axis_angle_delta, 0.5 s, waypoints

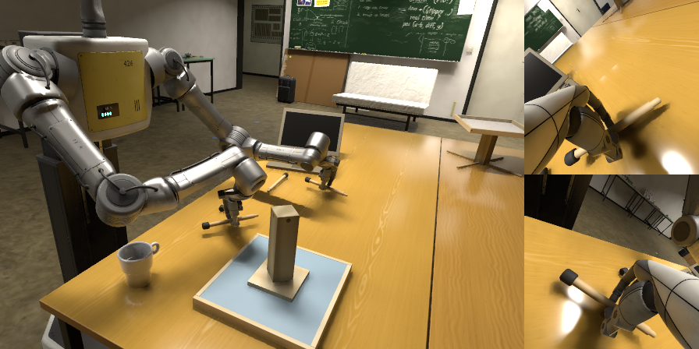R 452 127 26, 2 1 -100, -82 57 -1, 1, tips 18 38 122, 19 63 123, 7 48 68, -11 45 61. L 618 560 27, -5 -2 -100, -14 -99 3, 1, tips 18 -39 122, 19 -64 123, 7 -48 68, -11 -45 61. Base. Camera 997 -679 612, -44 81 -39, 87 50 5

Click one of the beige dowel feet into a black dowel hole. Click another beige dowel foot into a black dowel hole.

right position: 3.7 -6.5 3.7; rotation: 0.18 -0.54 -0.82 3.6; gripper: 0.0; thumb: 0.0 0.9 -0.3; index: 0.2 -1.0 -0.4; middle: 0.0 0.0 0.0; ring: 0.0 0.2 -0.1
left position: 5.6 -13.2 4.0; rotation: -0.17 -0.08 -0.98 39.5; gripper: 0.0; thumb: 0.0 -0.9 -0.3; index: 0.2 1.0 -0.4; middle: 0.0 0.0 -0.1; ring: 0.0 -0.2 0.0
base: 0.0 0.0 0.0
